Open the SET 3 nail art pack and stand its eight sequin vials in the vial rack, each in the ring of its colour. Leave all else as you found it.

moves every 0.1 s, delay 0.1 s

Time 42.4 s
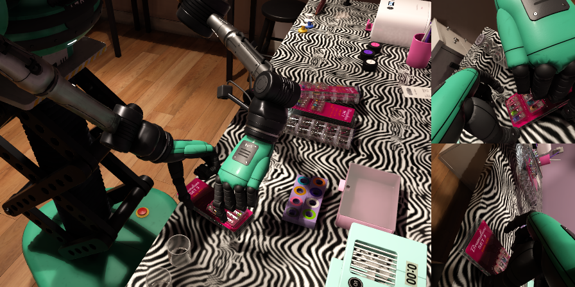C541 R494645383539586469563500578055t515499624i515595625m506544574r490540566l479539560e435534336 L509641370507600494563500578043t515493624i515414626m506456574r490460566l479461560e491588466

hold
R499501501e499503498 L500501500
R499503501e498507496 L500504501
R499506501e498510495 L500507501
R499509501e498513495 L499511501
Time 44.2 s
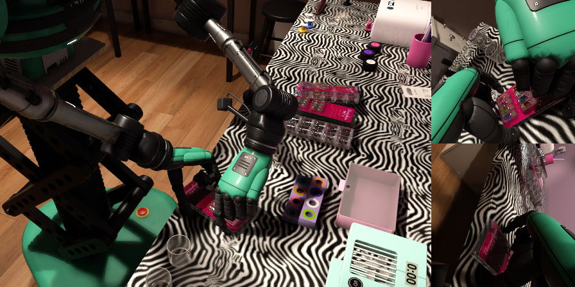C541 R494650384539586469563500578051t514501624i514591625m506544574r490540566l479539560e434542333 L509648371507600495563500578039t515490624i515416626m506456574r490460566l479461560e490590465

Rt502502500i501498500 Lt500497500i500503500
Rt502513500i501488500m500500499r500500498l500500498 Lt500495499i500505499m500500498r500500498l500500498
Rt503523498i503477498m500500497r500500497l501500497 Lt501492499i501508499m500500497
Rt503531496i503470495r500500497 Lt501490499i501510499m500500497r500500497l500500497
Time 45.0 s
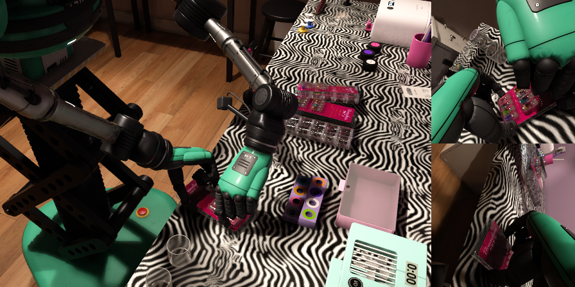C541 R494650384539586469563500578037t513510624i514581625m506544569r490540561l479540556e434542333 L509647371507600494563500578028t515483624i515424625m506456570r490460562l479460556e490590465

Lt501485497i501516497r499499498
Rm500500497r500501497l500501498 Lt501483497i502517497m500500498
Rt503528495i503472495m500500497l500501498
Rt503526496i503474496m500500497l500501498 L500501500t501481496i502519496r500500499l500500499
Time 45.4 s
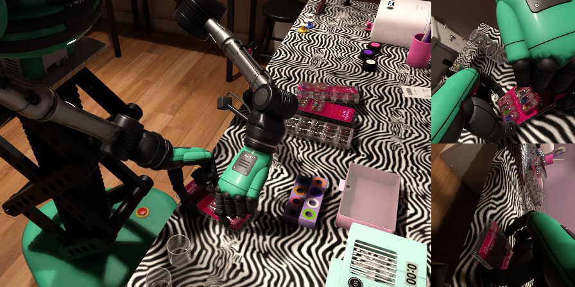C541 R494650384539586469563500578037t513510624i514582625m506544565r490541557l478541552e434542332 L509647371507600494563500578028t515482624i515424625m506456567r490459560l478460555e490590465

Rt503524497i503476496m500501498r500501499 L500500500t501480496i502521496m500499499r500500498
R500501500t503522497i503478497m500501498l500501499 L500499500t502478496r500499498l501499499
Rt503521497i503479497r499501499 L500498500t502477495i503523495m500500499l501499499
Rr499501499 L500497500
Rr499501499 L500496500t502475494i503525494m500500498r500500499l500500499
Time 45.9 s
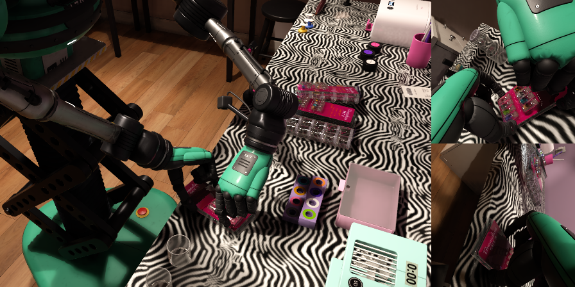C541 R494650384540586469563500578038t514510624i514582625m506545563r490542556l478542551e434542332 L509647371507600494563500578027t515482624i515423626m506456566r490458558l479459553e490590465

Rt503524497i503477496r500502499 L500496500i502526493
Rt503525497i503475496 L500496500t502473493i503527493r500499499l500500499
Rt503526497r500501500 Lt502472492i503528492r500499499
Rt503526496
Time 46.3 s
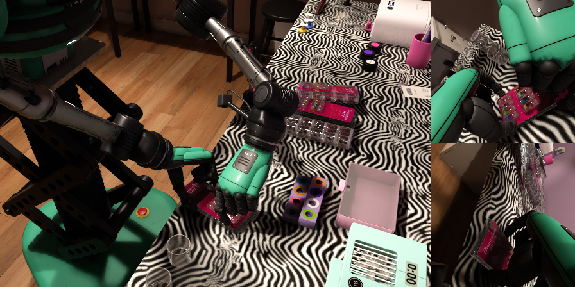C541 R494650384540586469563499578038t514510624i515581625m506545563r490543556l478542551e434542332 L509646371507600494563500578027t515482624i515424626m506456564r490457557l478459552e490590466

Lt502471492i503529492m500499499r500500499l500499499
Rt503527496
hold
L500497500t502473493i503527493m500500499
Lt502474493i503526493
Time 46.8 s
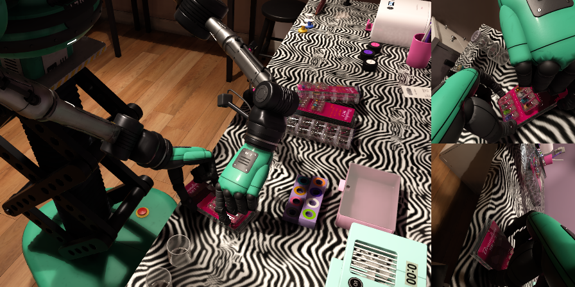C541 R494650384540586469563499578038t514510624i515581625m506545563r490543556l478542551e434542332 L509646371507600494563500578028t515481624i515424626m506455563r490457556l478458551e490590466

L500496500t502475494r500499499
L500496500t502476494i503525494
L500496500i503524494
L500496500t501477495i502522495
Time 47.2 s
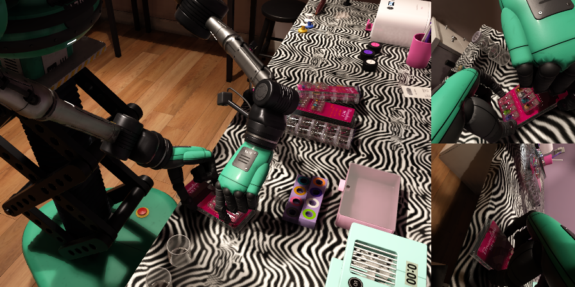C541 R494649384540586469563499578038t513510624i514581625m506545563r490543556l478542551e433542332 L509645371507600494563500578027t515482624i515425625m506455563r490457556l478458551e491589466

L500496500
hold
L500497499t501477495i502521495
Lt501478495i502520496
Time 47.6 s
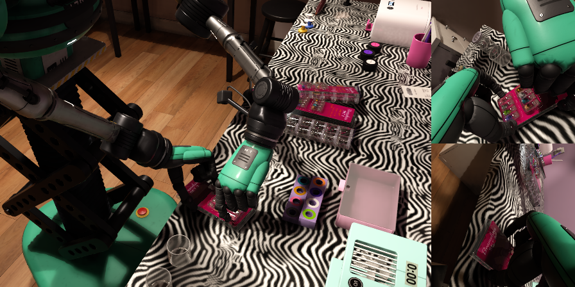C541 R494649384540586469562499578038t513510624i514581625m506545563r490543556l478542551e433542332 L509644371507600494563500578027t515482625i515425625m506455563r490457556l478458551e491589466

Lt501479495i502519496
Rt504526497i503476496
Rt502513499i502488499 Lt501480496i503518496
Rt500501500i501500500
Rt500499500i500501500 L500498500t501478495i503519496
Rt500499500i500501500 Lt501477494i502521495
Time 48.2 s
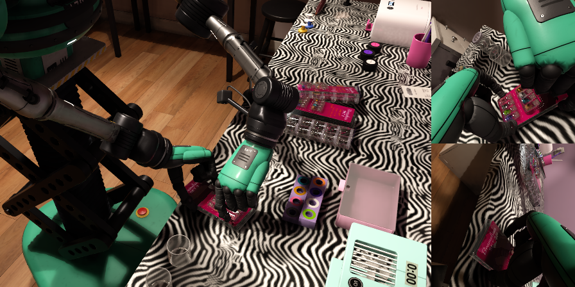C541 R494649384540586469563499578040t513509624i514582625m506545563r490543556l478542551e433542332 L509644371507600494563500578027t516482625i516425625m506455563r490457556l478458551e491589466

Rt501499500i500501500 Lt501476494i502522494
Rt500498500i500502500 Lt501475494i502523494
Rt502492500i501509500m500499504r500498503l501498502 Lt502474494i503524494
Rt502486500i501515500m500499506r500499503l500499503 Lt502474493
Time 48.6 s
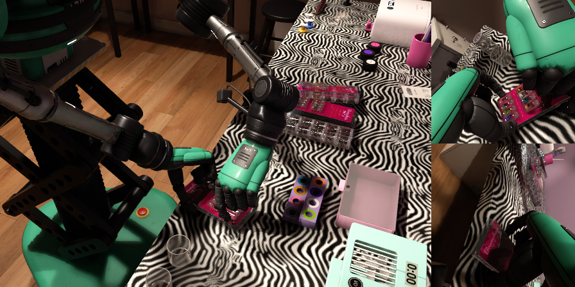C541 R494650384539586469563500578044t512506624i514585625m506545563r490543556l478542551e434542332 L509643371507600494563500578027t515482624i515425625m506455563r490457556l478458551e491589466

Rt503486500i502515500m500500506r500498506l501498506 Li502524494
Rt503490499i502510499m500500506r500500504 Lt503475494
Rt502497500i501500500m500500505r500499503l500500503
Rt501503501i500496501m500499505r500499504l500500503
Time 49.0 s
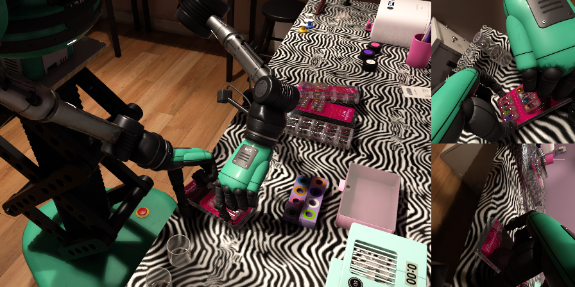C541 R494650384539587469563500578067t515491624i516602625m506544571r490541562l479539557e434542333 L509644371507600494563500578027t514482624i515425625m506455563r490457556l478458551e491589466

Rt500516503i500484503m500500501r500499502l500500501 Lt503476494i503522494
Rt500528503i500474503m500500497r500500499l501500498 Lt503477495i503521495
Rt501532501i501469501m500500497r500500497 Lt502478495i502521495
Rm500500497r500500497 Lt502477495
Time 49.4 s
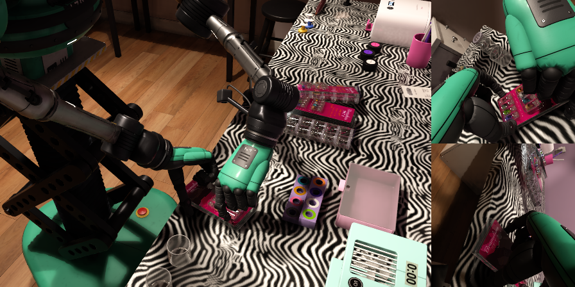C541 R494650384540586469563500578049t514503626i515590627m506544572r490540564l479539558e434542333 L509644371507600495563500578027t515482624i516425625m506455563r490457556l478458551e491589466

Rt502514499i502486499m500500497r500500497l501500498
Rt503511499i502488499m500500497l500500498
R499502500t503510499i502489499m500500497r500501497l500500498
R497501502t502508499i501492499m500500497l500500498
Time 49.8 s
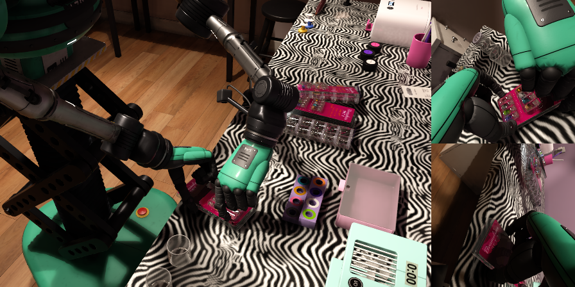C541 R494650384540586469563499578039t513509626i514584627m506544568r490540560l479540554e434542332 L509644371507600494563500578027t515482625i515425625m506455563r490457556l478458551e491589466

R494500504t502504499i501496499m500500497r500501497l500501498 L502497498
R491498507500500501500t502500500i501500500m500500497l500501498 L507493494499500499500
R489496509t503497500i501503500m500501498r500501498e498499499 L511486490497500497500
R490495509t501501499i500500499r500501500l500501500 L513480490495501494500
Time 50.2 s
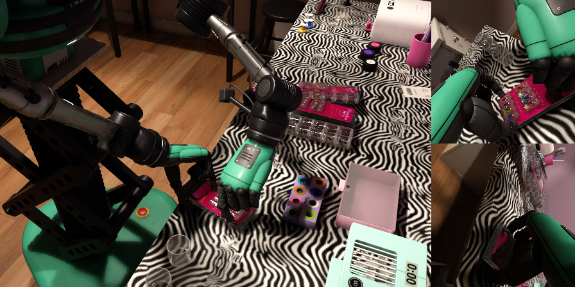C541 R491649386539587469563500578040t514509625i515584627m506544564r490541557l478541552e434542333 L511642369508600494563500578027t515482625i515425625m506455563r490457556l478458551e491588465

R491495507t501493500i500508500m500500502r500501501l500500501e495503497 L512475491493503492500
R493497506t500492500i500508500m500500503r500500503l501499502e494505495 L509471493491504490500
R496498504t500496499i500504499m500499510r500498509l501498507 L507470495489505488500
Rt500495499i500505499m500499508 L506472497488505488500t502478495i502520496
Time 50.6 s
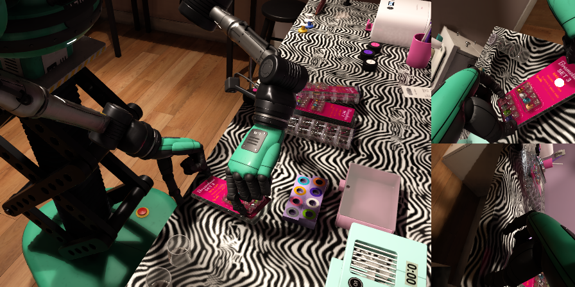C541 R488648388539587469563500578051t515502625i515592626m506544568r490541560l479540555e432543331 L516630365522596480567500574027t515482625i515425625m506455563r490457556l478458551e494585468

Rt500495499i500505499m500500506 L505476499488506489500
L503483503488506489500
Rl500500501 L501487505488506490500
L501489506487506490500e503508524
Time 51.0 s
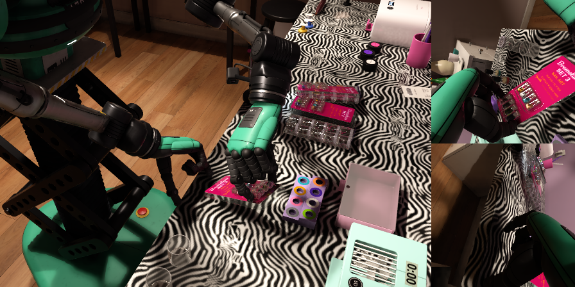C541 R488648388539587469563500578058t515497624i515596625m506544574r490540566l479539559e432543331 L518621365534586462573501568027t515482624i514425625m506455563r490457556l478458551e496588476

L502489507487506490500
L502489507487506490500t501479496i503519496
L501489506487506490500
L502489505488506490500
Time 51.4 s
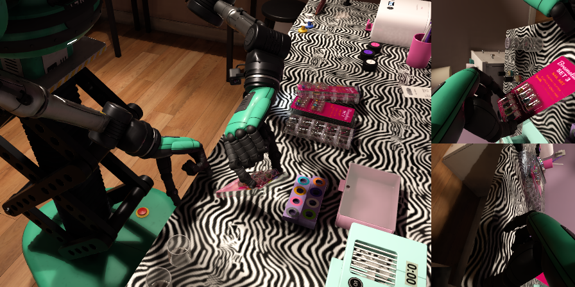C541 R488648388539587469563500578058t515497624i515596625m506544574r490540566l479539560e432543331 L519616367542571443579501561027t515482625i515425625m506455563r490457556l478458551e496591486

L501490505488506490500t502479495
L501492505487506491500
L499495504486506492500
L498498503486507493500t502478495i503521495
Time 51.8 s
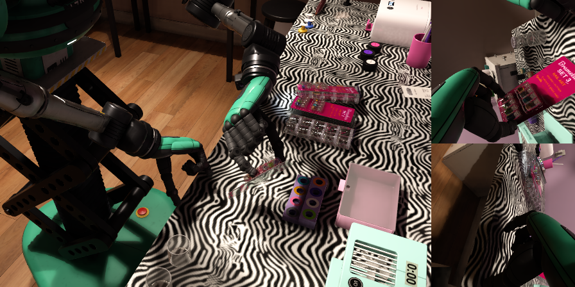C541 R488648388539587469563500578058t515497624i515596625m506544574r490540566l479539560e432543331 L520612368545555430584501555027t515481625i515425625m506455563r490457556l478458551e494595491

L497501502486507493500
L497501501485507493500t502477495i503522495
L497501501485507493500t502476494
L497500501486507493500i502523494
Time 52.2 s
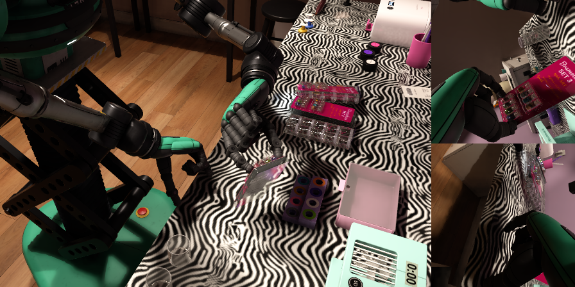C541 R488648388539587469563500578058t515497624i515596625m506544574r490540566l479539560e432543331 L518611369542532415590502545027t515481625i516425626m506455563r490457556l478458551e487604495

L497501501486507493500
L497501500485507493500
L497501500487506494500
L498500500490505495500
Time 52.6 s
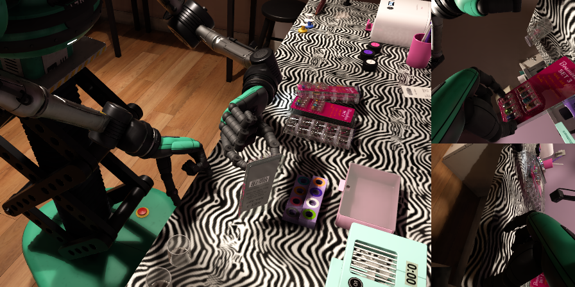C541 R488648388539587469563500578058t515497624i515596625m506544574r490540566l479539560e432543331 L517611369535510407594501535027t515481625i516425625m506455563r490457556l478458551e481610492

L499499500494503496500
L500499500497501498500
hold
hold
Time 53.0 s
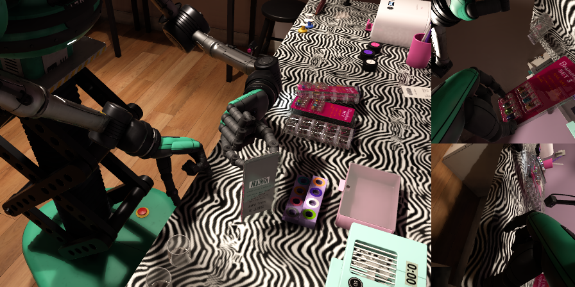C541 R488648388539587469563500578058t515497624i515596625m506544574r490540566l479539560e432543331 L517610369533503406595500533027t515481625i516425625m506455563r490457556l478458551e479611491

hold
R499499500500499500500 L500500500503498502500
R498498500500497500500 L500501500506496504500
R496498500500495499500 L500501500510494505500
R495498500499494499500 L500500501512492506500e515487512
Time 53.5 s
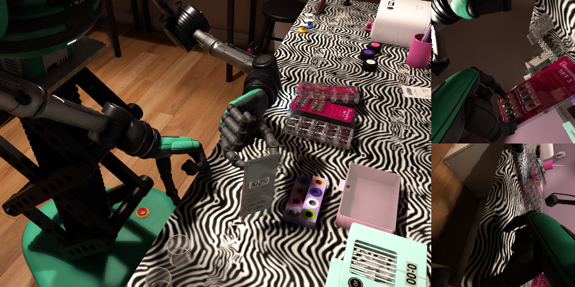C541 R487647389540587470560500580058t515497624i515596625m506544574r490540566l479539560e430542330 L517611368536510407593502536027t515481625i516425625m506455563r490457556l478458551e481610493

R494498500499493500500 L501499501513491507500
R495497499500493500500 L502500501514491508500
R495498499500494499500 L502501501514491508500
R495498499500494499500 L501501500514491508500t503476494
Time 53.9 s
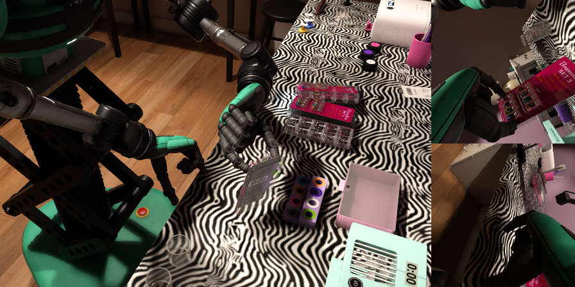C541 R485646389543586473553500585058t515497624i515597625m506544574r490540566l479539560e428541329 L518612369544529415588503547027t515481625i516425625m506455563r490457556l478458551e486605496

R495498500500493500500 L501501500513491508500
R495498500500493500500 L502501500513491508500
R495498500499493499500 L502501500514491508500
R495498500499493499500 L502501499514491508500
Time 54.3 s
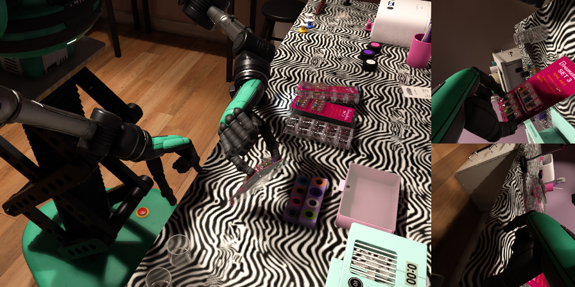C541 R484646388546586477545500589058t515497624i515596625m506544574r490540566l479539560e424541327 L519613370550549429581502559027t515481625i516425625m506455563r490457556l478458551e492598496

R495498500500494500500 L502504501512490509500
R496498500500494500500 L502508503511490511500
R496499500500495499500 L502511505510490512500
R497500500500496500500 L502511505509490512500
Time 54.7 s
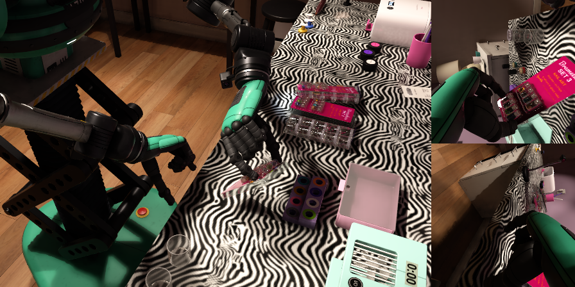C541 R482645389549585481536500593058t515497624i515596625m506544574r490540566l479539560e421541326 L520616371551568447572501570027t515481625i516425625m506455563r490457556l478458551e495594492

R498500500500498500500 L501512505509490511500
L501511504510490511500
L501511504510490512500
L502511504509490512500
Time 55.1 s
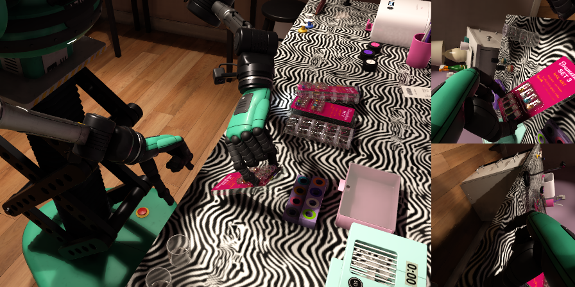C541 R481645389550585482533500594058t515497624i515596625m506544574r490540566l479539560e420541325 L520622373544582464560503580027t515481625i516425625m506455563r490457556l478458551e495593488

L503512504509490511500
L502513504509490511500
L501516503509491513500
L499520501508492514500
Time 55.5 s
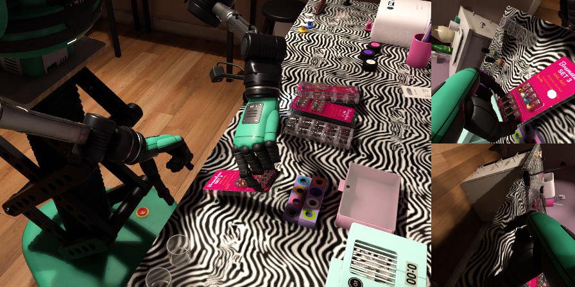C541 R481645389550585482533500594058t515497624i515596625m506544574r490540566l479539560e420541325 L521629376531594483546501589027t515481625i516425625m506455563r490457556l478458551e495591483

L499522500507492514500
L498524500506491514500
R504500499 L498523501506491514500
R509500497500499499500 L498522501505492514500
